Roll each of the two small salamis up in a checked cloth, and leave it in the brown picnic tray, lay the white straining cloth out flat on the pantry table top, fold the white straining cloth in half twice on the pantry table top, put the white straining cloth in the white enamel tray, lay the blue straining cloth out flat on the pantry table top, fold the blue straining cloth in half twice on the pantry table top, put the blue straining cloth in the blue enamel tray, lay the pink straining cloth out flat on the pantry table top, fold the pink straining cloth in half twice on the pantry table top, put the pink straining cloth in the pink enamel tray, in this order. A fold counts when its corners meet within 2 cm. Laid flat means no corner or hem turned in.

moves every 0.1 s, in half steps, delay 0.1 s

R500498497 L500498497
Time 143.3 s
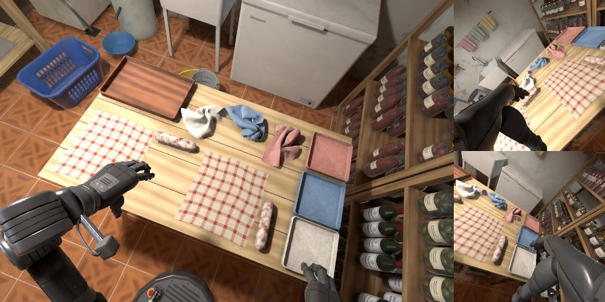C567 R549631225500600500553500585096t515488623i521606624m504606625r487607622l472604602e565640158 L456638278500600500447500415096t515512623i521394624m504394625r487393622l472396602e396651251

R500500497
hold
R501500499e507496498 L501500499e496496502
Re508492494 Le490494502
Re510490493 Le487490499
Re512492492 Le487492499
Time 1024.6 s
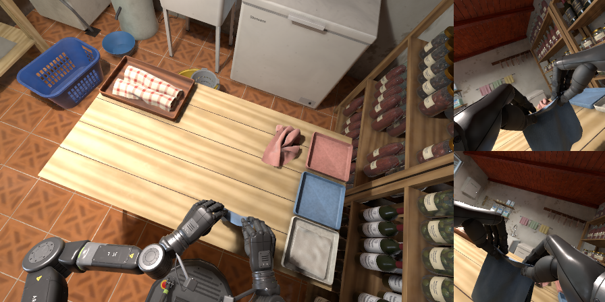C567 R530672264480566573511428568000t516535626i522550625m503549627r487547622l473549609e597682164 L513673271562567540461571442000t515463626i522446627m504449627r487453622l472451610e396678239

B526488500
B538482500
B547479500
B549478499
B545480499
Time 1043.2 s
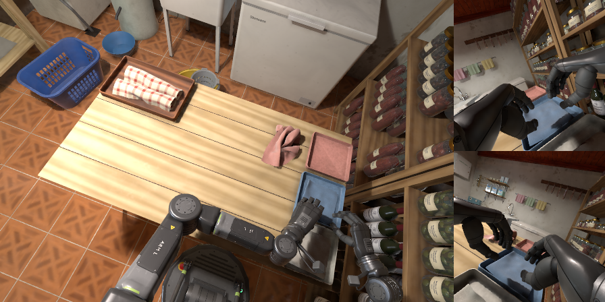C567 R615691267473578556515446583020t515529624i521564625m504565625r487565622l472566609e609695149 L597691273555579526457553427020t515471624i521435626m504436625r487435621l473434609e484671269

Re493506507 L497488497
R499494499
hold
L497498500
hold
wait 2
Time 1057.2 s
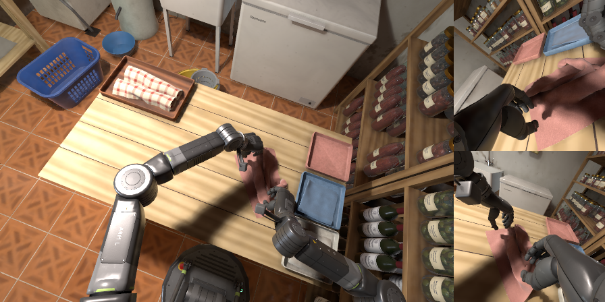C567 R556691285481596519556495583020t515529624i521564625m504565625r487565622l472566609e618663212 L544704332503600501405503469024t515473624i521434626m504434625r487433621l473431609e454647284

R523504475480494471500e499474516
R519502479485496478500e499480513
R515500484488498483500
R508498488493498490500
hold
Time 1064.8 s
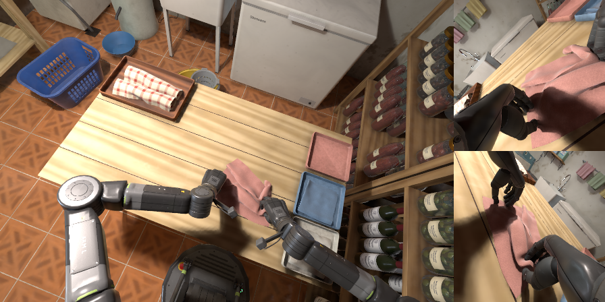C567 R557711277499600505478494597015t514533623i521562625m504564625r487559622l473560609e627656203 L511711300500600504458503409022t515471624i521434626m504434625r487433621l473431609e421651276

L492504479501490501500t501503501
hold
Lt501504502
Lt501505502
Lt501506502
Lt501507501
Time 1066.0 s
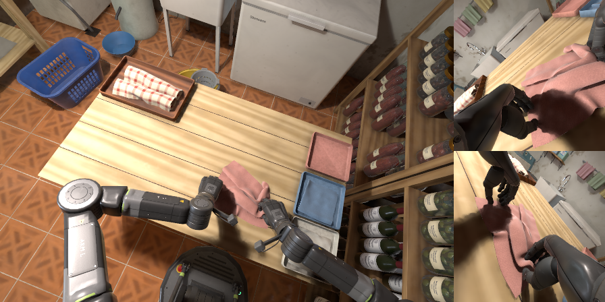C567 R554711273498600506478494597015t514534622i521564625m504564625r487559622l473560609e623655198 L507711293499600504465503406022t516470624i521434626m504434625r487433621l473431609e418652271

Rt501496502 Lt499508501 B451516500
B458514500
B471510500
Rt501498501 Lt499502501 B487504500
Ri500499500r500499500 Lt499501501
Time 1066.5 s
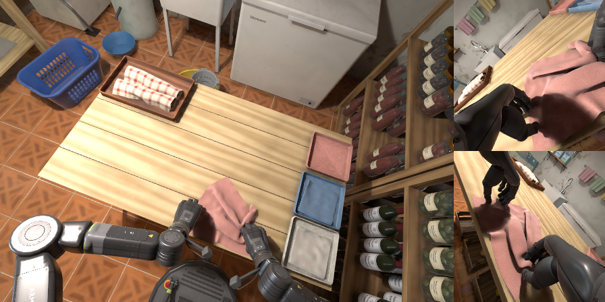C567 R536711251500600506478494597017t514532624i521564625m504564625r487559622l473560609e607656180 L489711271500600505465504406028t515477625i521434626m504434625r487433621l473431609e403652253

Lt499500500
Lt501497500
Rt499500500l500499500 Lt503493499
Lt503492499
Lt503491499
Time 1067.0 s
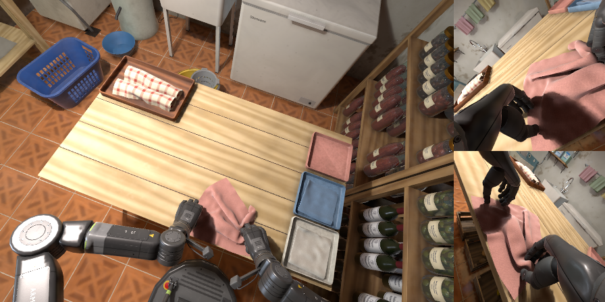C567 R537711252499600505478495597017t516531624i521563625m504564625r487558622l473560609e607655180 L490711272499600504465503406031t513480625i521434626m504434625r487433621l473431609e403652252

Lt503492499
hold
Lt503495499
hold
R500500500 L500500500500500500500
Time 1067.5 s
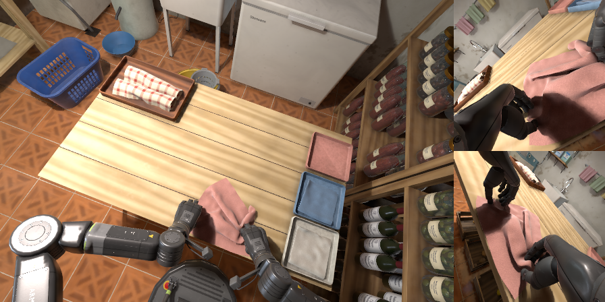C567 R537711252499600505478495597017t516532624i521563625m504564625r487558622l473560609e607655179 L490711272499600504465504406023t515471624i521434626m504434625r487433621l473431609e403652252

Lt502499500
Lt501500500
Lt500501501
R501500499 Lt500502501
Lt499502501
R500500494 L497500494500498500500t499503500
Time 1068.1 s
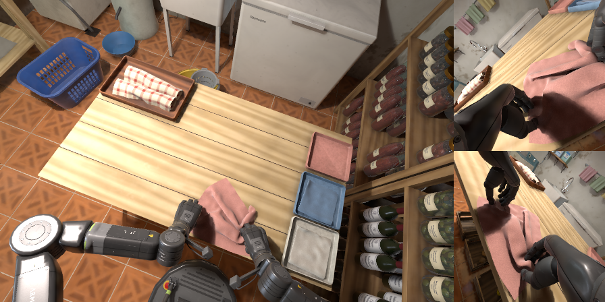C567 R537711252499600505478495597017t516531624i521563625m504564625r487558622l473560609e607655180 L490711272499600504465504406021t517469624i521434626m504434625r487433621l473431609e403652252

R497500489500504500500 L494500489500496500500t499504500
R495500482500506500500 L489500479500492500500t499504500
R493500478500506500500m500499500 L486498471500490500500t499504501
R493500475500508500500 L486500468500490500500
R492500473500508500500 L485500469500490500500t499503501
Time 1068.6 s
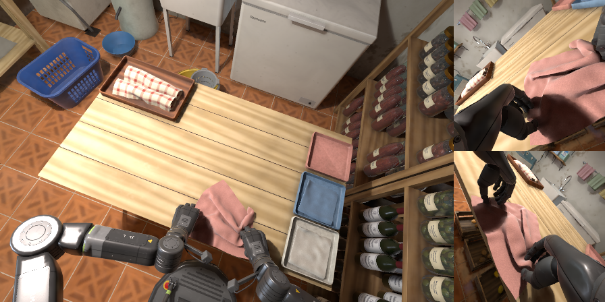C567 R536711250499600505481495598016t515532624i521563625m504563625r487558622l473560609e607656179 L488711269499600504470503405023t515472624i521434626m504434625r487433621l473431609e402653252

R495500476500508500500 L486500474500490500500
R495500482 L489500479501492501500
R497500489 Lt500503500
L497502494500498500500
hold
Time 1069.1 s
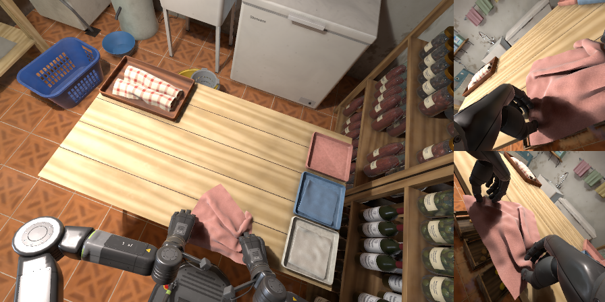C567 R535711245499600505486495599016t515532624i521563625m504563625r487558622l473560609e607658177 L485711263499600504476504403024t515473624i521434626m504434625r487433621l473431609e402655251

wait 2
L501500499
hold
Lt500503501
Lt500505501i500498500m500498500r500498500l500498500
R501486499503504500500t500497500i500501500m500502500r500503500l500503500 L499488499504504498500t500511501i500492500m500492500r500492500l500492500
R501470499507508501500t500492500i500506500m500507500r500510500l500509500 L496472499507506498500t501513501
R501458499513510501500t500489500i500510500m500511500r500512500l500512500 L493460496514508497500t501508500
R501458493520510499500t500490500i500510500r500510500l500511500 L491458492520510494500t500500499e479482494
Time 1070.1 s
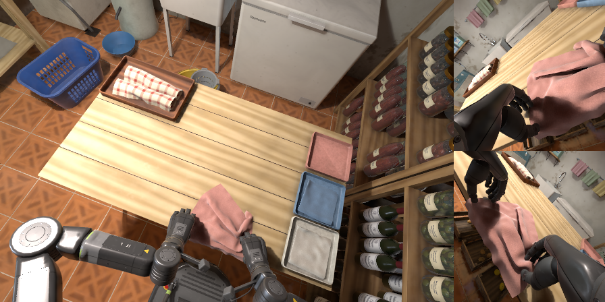C567 R535710245499600506487494599018t515530624i521564625m504564625r487559622l473561609e608658177 L485710263499600505475505403035t515479625i521429626m504429625r487428621l473427610e401654251

R499470486525510499500r500509500l500509500 L491470486525512491500t500497499
R498484479530512500500m500502500l500506500 L491482483529510489500
R498494476533512500500e500532473 L491492481529510489500t500498500
R498496476533510500500 L491494481529510489500
R498496476533510500500 L491496481529510489500
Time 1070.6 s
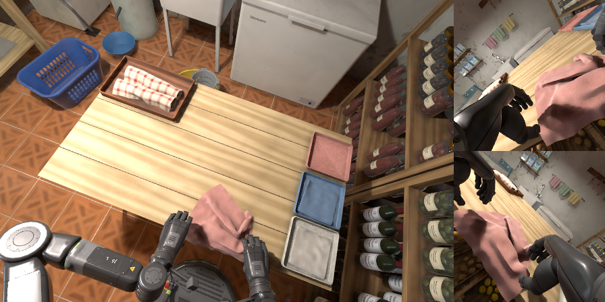C567 R535702243501596529498471596040t515519624i521574625m504574625r487575622l473577609e608662172 L483702261509596527468529410041t515482624i521426626m504426625r487425621l473424609e395654248

R496494475533510500500 L489494482531508487500
R498496476531510499500 L489496482531508487500
R499498477531512499500 L491496483531510487500e481514480
R496504478534510499500 L491502481531510487500
R492510476532508497500e481542477 L491506481531508487500
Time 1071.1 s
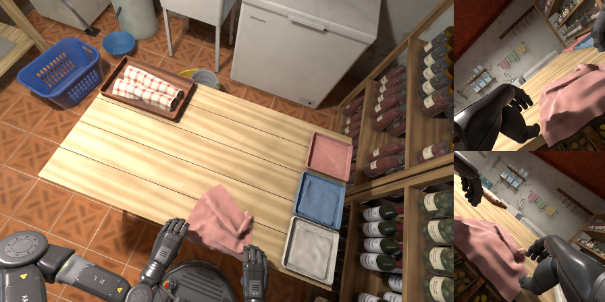C567 R535701238505584554506446584040t515519624i521575625m504574625r487575622l473577609e607672164 L481701257521584550465554424040t515480624i521426626m504426625r487425621l473424609e389659242

R491518475534508496500e478542477 L489516476529506486500
R491524475534508496500e476542478 L489522476529504486500
R492528473532508494500 L491526475531506485500
R492528473532508494500 L491526475531506485500
R491526475534506493500 L491524475529506483500
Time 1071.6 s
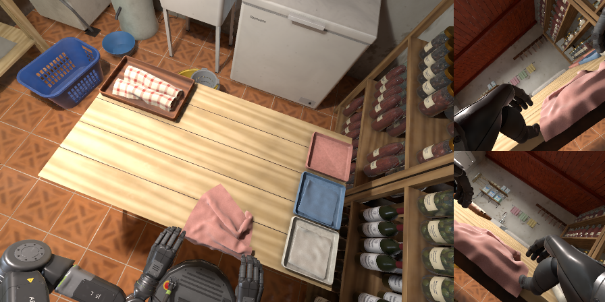C567 R533705232512564575510424564040t515519624i521575625m504574625r487575622l473577609e601683158 L478704252534565568469576443040t515480624i521426626m504426625r487425621l473424609e387666237

R489528476534506493500 L491526475528506485500
R492534482532506494500 L492532482528504485500
R494542489532506494500e462534503 L497540489529504486500e519546479
R497540497525506496500 L500540497525502488500e516544477
R500534503518504498500 L502534504517500491500e513534480
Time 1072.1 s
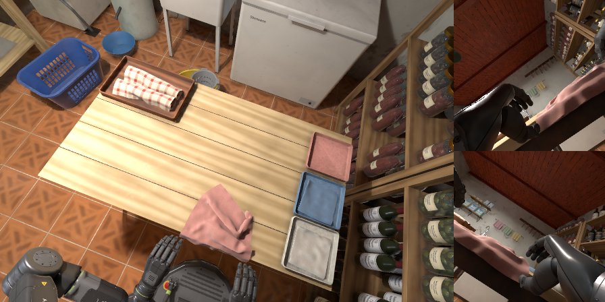C567 R531712227520539590508408538040t515519624i521575625m504574625r487575622l473577609e593693155 L476711247544540580479592466040t515480624i521426626m504426625r487425621l473424609e389676232

R502520504510502498500 L502520504508500494500e508520488
hold
hold
hold
hold
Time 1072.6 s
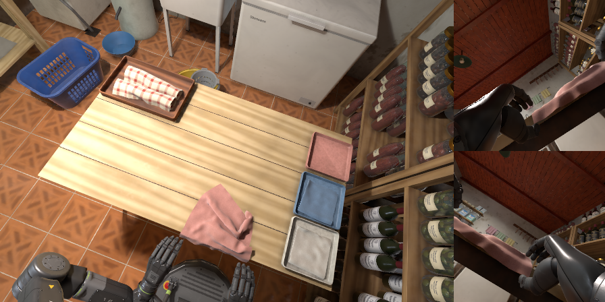C567 R531717227522530593507405529040t515519624i521575625m504574625r487575622l473577609e589695156 L476716247546531583483595474040t515480624i521426626m504426625r487425621l473424609e391681229

hold
hold
R503500503 L503500503
R503502503
L503498503
R501500501
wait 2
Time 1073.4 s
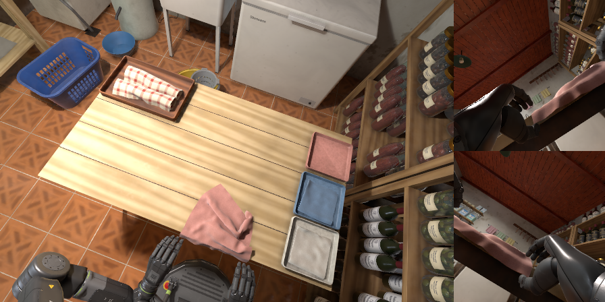C567 R531717228522531593507405530040t515519624i521575625m504574625r487575622l473577609e589695156 L477716248546531583483595474040t515480624i521426626m504426625r487425621l473424609e391681229

R507500501t500498500i500502500m500502500r500502500l500502500 L506504503t500502500i500498500m500498500r500498500l500498500
R511502502 L512508505
R515502511 L517508511
R513500518 L516504518
R512498525 L515502522
R511498526 L511502524
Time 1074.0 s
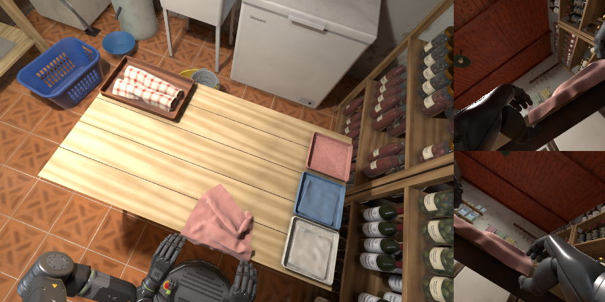C567 R533717230522530593507405530044t515517624i521576625m504576625r487577622l473579609e590694157 L479717250546531583483595474043t515482624i521424626m504424626r487423621l473422609e393682230

R509498522 L506500520
R508500515 L505498513
R503500508 L505498507
L503500503
R500498500
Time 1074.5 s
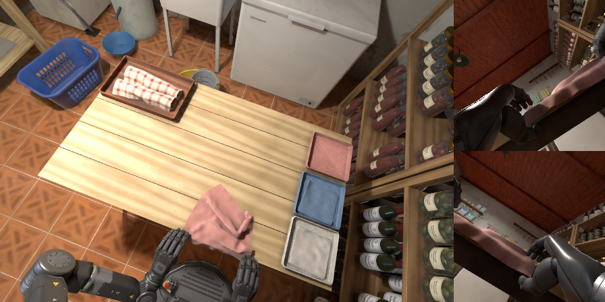C567 R535717234522531593507405530044t515517624i521576625m504576625r487577622l473579609e591693158 L481717254546531583483595474043t515482624i521424626m504424626r487423621l473422609e394682231

hold
hold
Rt500505500i500495500m500495500r500494500l500496500 Lt500495500i500506500m500505500r500505500l500504500
R501500501
Ri500495500m500495500r500494500 Lt500495500i500506500m500505500r500505500
Rt500503500i500495500m500495500r500496500l500496500 Lt500496500i500504500m500505500r500505500l500504500
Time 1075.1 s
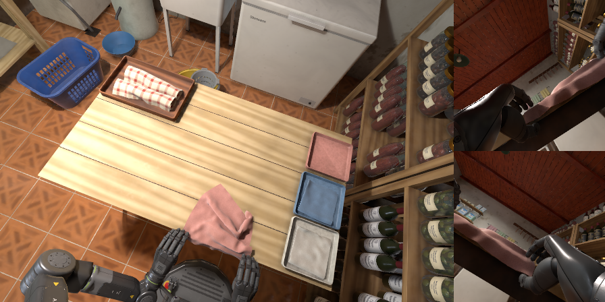C567 R535717234522531593507405530036t515521624i521572625m504572625r487572622l473575609e591693158 L481718254546531583483595474034t515478624i521429626m504428626r487428621l473425609e394682231

R501498501t500503500l500496500 Lt500499500m500501500l500504500
Rl500496500 Lt500491498i500506498m500503499r500507500l500508500
Ri500498500r500497500l500496500 Lt499500500i500502500m500501500r500501500l500502500
Rt501510498i500494499m500497499r500494500l500493500 Lt500494499i500505499m500503499r500505500l500506500
Rt501518495i500490497m500495498 Lt501491498i499508498m500504499
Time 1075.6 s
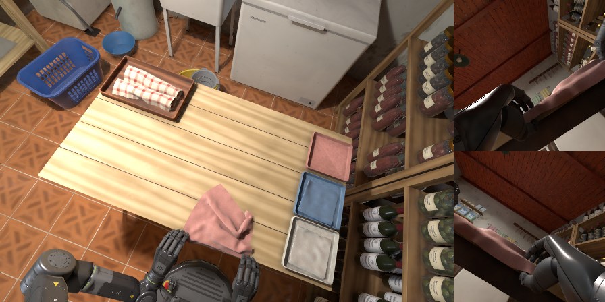C567 R535717235522531593507405530028t515525624i521567625m504568625r487567622l473570609e591693158 L481717254546531583483595474026t515473624i521432625m504431625r487434621l473431610e394682231

Ri500491498m500495499r500496500l500495500 L501500501r500505500l500505500
Rt500507499i500493499r500497500l500497500 Lt500496499i500506499
Rt500497502i500496500r500497500l500497500 L500504503t499502501r500501500l500502500
Rt500493503m500498500r500497500l500497500 Lt499505502i500504500r500501500
R501504501t500494502r500496500l500497500 Lt500505501m500501500l500501500
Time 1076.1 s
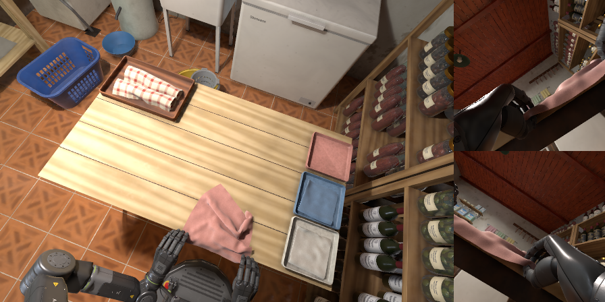C567 R535716235522530593507405529009t516539621i521563625m504564624r487562622l473563610e591693158 L481717254546531583484595474016t516465622i521434625m504434625r487437622l473437610e394682231

R503504503t499495501m500498500r500498499l500497500 Lt500503501m500502501l500502500
Rt499496501i500498500r500497499 Lt500502500i500504499
Rm500498500
Rt500498501r500498499 Lt500501500
Rt500498501
Rm500498500
R501502501t500504499i500496499m500497500 L500502503t500497500i500506499m500503499
R501498501t501511497i499492498m500495499 L500496503t501490498i499509498m501505498r500503499
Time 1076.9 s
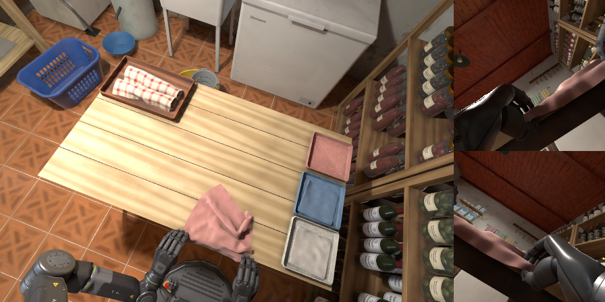C567 R536716235522530593507405529018t515530624i521563626m504564625r487560622l473559609e591693158 L481717254546530583484595474021t515471624i521434626m504434626r487437622l473439610e394682231

R501494501t502518494i499488496m500493497r501497499l500499500 L500492503t501483495i499513496m501507497
R501490501t502515495 L501490501t501484495i499513496m500507498r500503499l500501500
R500490500i500491497m500495498l500498500 L500490500l500502500
R500490500r500499500 L500490500m500503500
R501488499t500506498i500493498 L500490500i500509498m500502500l500502500
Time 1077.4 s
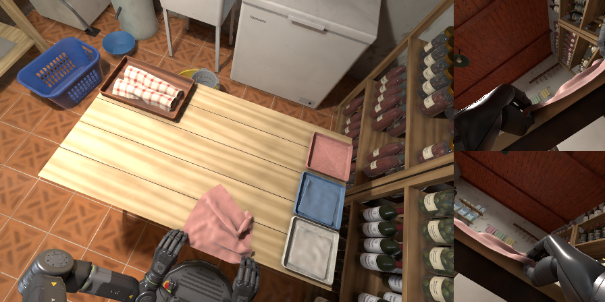C567 R535715235522530593507405530000t517543620i521557624m504558623r488558621l473558610e592693158 L481715254546531583483595474000t516456620i521441624m504441623r487441621l473440610e393681231

R501488499t500507498i499492498m500497500l500499500 L501490501t501495499m500502500r500501500l500502500
R501488499r500499500l500499500 L501488501t501494498i500508498m500502500l500502500
R500488500t501507497i499491497m500497500l500498500e505494507 L501486499t501493497i500509497m500503499l500503500
R501490501t501508497l500497500 Lt501492497
Rt501509497i500491497m500497500r500499500 L500494500i499509497r500501500
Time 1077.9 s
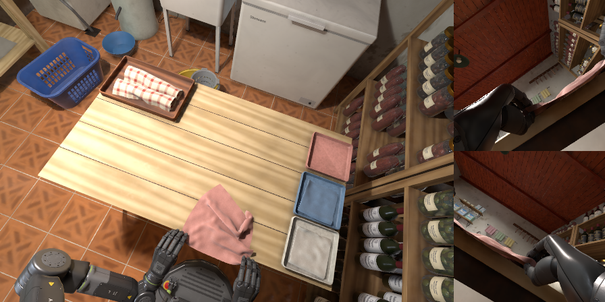C567 R535712234522531593507405530000t515544621i520556625m504555623r488556621l473556610e593692158 L481712254546531583483595474000t516456620i521444624m504444623r487442621l473443610e392679231

hold
Ri500490497 Li499510497m500502500l500501500
Rt502510496i499489496m501497498r500499500l499499500
Lt501491497r500501500l500501500
Rm501496499l500498500 Li499510496m500502499l500501500
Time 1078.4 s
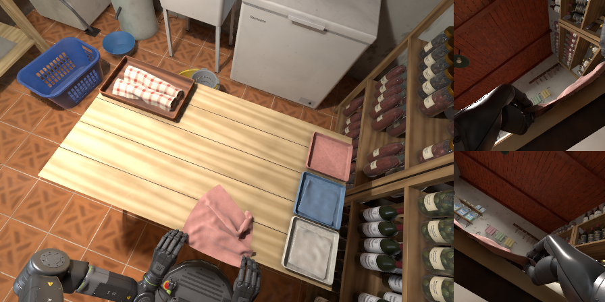C567 R535711234522531593507405530000t515544621i521555625m504554624r488555621l472553610e593691159 L481712254546531583483595474000t516456621i521445625m504446623r487443621l473445610e392679231

Rr500499500 Lt501490496l500502500
Li499511496
Rt502511496 Lr500501500
Rr500499500
Ri500489496 Lm501502500
Rm500496498 Lt501490496
Rr500499500 Lr500501500
Lt501489496m500502499
Rl500499500
Rr500499500
Li499512496m500503499r500501500l500501500
hold
Rr500499500
Lt501488495
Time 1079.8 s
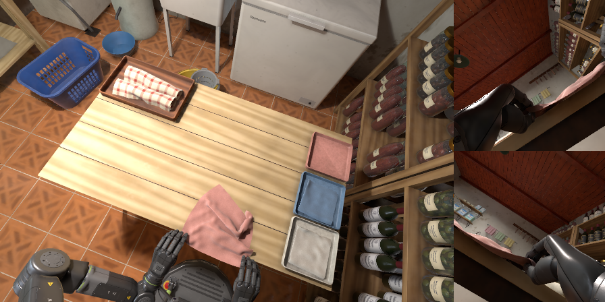C567 R535711234522531593507405530000t516544622i521555625m504553625r488552621l473551610e593691159 L481712254546531583483595474000t517456622i522444626m504447624r487446621l473448610e392679231

Li498512495r500501500
Rt501512495r500499500
hold
Lt501488495
Rr500499500 Lr501501500
hold
hold
Rr500499500
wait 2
Rr500499500
R500494500 L501494501
R501482501496500502500 L503482503496500502500e498486509
R504468504493500502500r500499499 L505466507493500505500
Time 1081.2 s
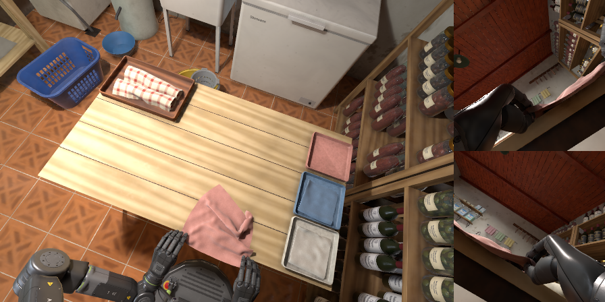C567 R535711234522531593507405530000t516544622i521555625m504553625r488548621l473551610e593691159 L481711254546531583483595473000t516456622i521445626m504448624r488448621l473448610e392679231

R509456511490500505500 L508454515490500505500
R511450518487500505500 L509446522487500505500
R512444525486500506500 L512442525485500505500
R512444528486500506500e523470516 L515442528486500506500
R514444529487500505500 L517444529487500505500
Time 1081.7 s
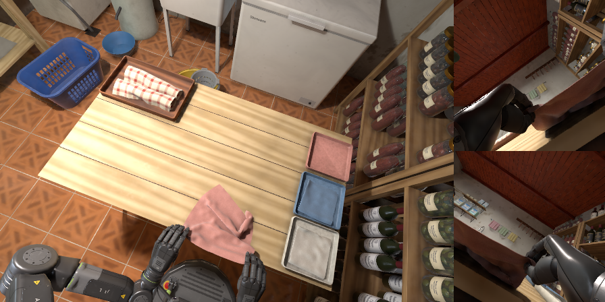C567 R538699238520541589511409540000t516544622i521555625m504553625r488547620l473551610e598686159 L483699259545542579479591463000t516456622i521445626m504448624r488448621l473448610e388671234

R515444533487500505500i499488496 L517446532487500505500e495464520
R517446535487500505500 L517446535487500505500e498462520
R517448535489500503500 L520448535490500505500e501466520
R517448535490500505500m500495498 L520448535490500505500e504468517
R518450536490500505500 L517450535490500505500e506468517
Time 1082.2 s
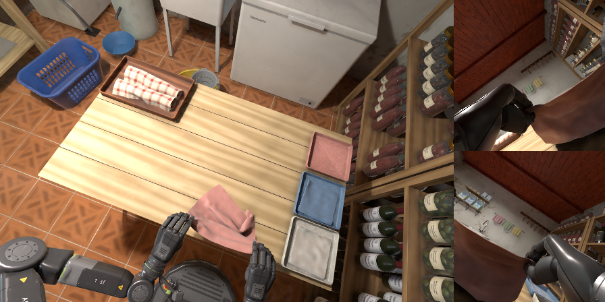C567 R541686247519551584514414549000t516544622i522555626m504553625r488547620l473551610e602679164 L488686267542552574475585454000t516456622i521445626m504448624r488448621l473448610e387662239

R518450536490500505500 L517450535489500503500
R518450536490500505500t501513495i498488495 L518450536489500503500
R517450535490500505500 L518450536490500505500
R517450535490500502500e512460525 L518450536492500503500
R518452536492500503500l500499500e509458525 L518454536492498503500
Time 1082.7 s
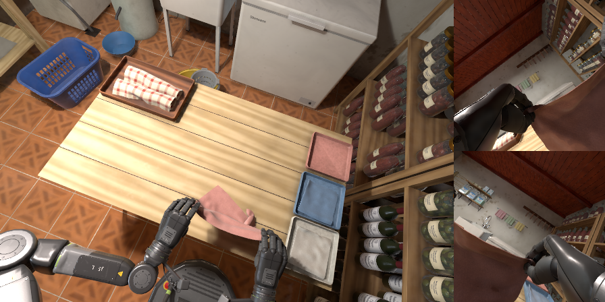C567 R546674256516560579518420557000t515544622i521555626m504552625r488547620l473551610e606670170 L492674276540560569472580446000t516456622i521445626m504448624r488448621l473448610e388654243

R520452540492500503500 L520454537492500503500
R520456540493500502500 L520456540494500503500
R519454539494500503500 L520454540494500503500
R519456539494500503500 L520456540493500502500e519464518
R519456539494500503500 L520456540493500502500
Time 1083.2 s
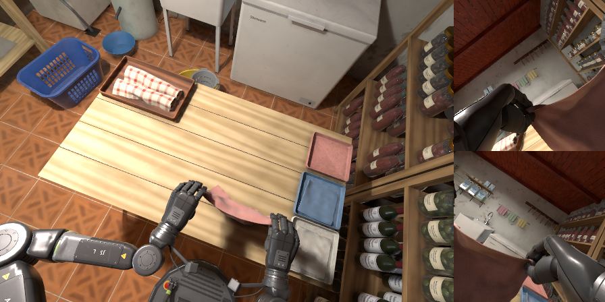C567 R550663266515565574520424562000t515544622i520555626m504552625r488547620l473550610e607661175 L497664287538566565470575441000t516456622i521445626m504448624r488448621l473448610e392647248

R520456540494500503500 L519456539494500503500
R520456540493500502500e501462520 L519456539494500503500
R519454542493500502500e501458523 L520454540493500502500
R517456540494500503500 L519456542493498502500
R519458539494500503500 L520458540494500503500
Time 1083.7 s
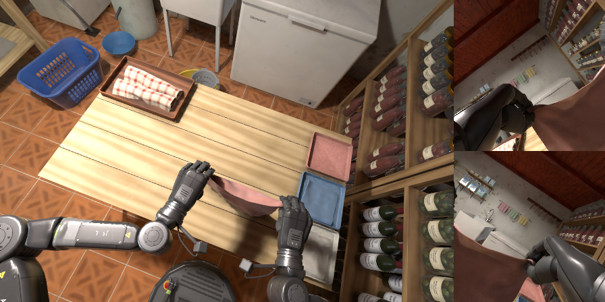C567 R555653278513570570521429567000t515544622i520555626m504552625r488547620l473550610e608652180 L502653298537571560469571436000t516456622i521445626m504448624r488448621l473448610e396638251

R520458540496500502500 L519458542496500502500
R521460542496500502500 L521462542496500502500
R522464544496500502500 L520462543496500502500e527470512
R522464544496500502500 L523464543496500502500
R522464544496500502500 L523464543
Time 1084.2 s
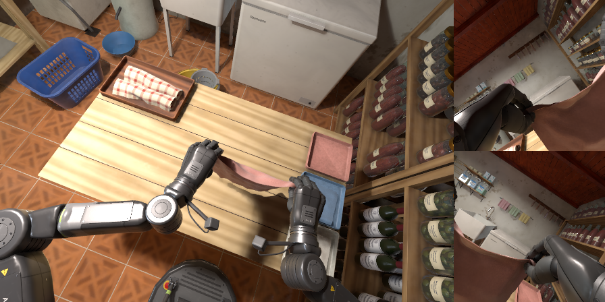C567 R561644289512573567522432570000t515544622i520555626m504552625r488547620l473550610e606645186 L507644309535574557467567433000t516456622i521445626m504448624r488448621l473448610e403632255

R522464544496500502500 L521466542496500502500
R520464540 L519464539
R514472529499500501500 L514470532497500500500
R509482517 L509480519
R503490506
